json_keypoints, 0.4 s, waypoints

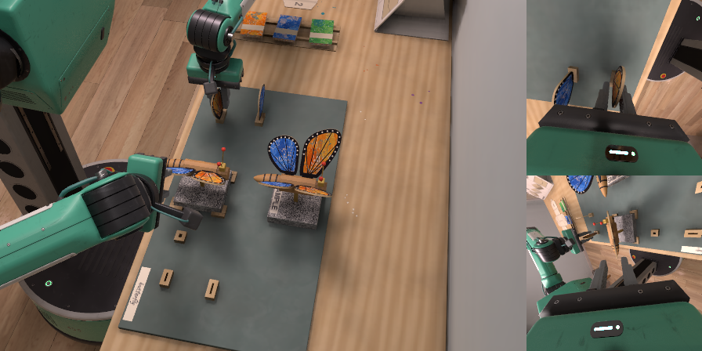R 414 -277 221, -6 71 -70, 2 -71 -71, 26. L 393 69 66, 0 6 -100, -100 -6 0, 18. Camera 738 -798 1015, -17 58 -80, 97 26 -1
{"right": {"points": [421.4, -362.2, 306.0, 413.6, -261.1, 237.7, 414.6, -293.7, 205.0]}, "left": {"points": [393.1, 61.5, 185.4, 373.4, 67.7, 65.6, 411.8, 70.2, 65.6]}}

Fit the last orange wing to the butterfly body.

{"right": {"points": [421.5, -362.2, 306.0, 413.7, -261.2, 237.6, 414.7, -293.8, 204.9]}, "left": {"points": [393.7, 61.6, 185.7, 382.9, 68.4, 66.0, 403.3, 69.8, 66.0]}}
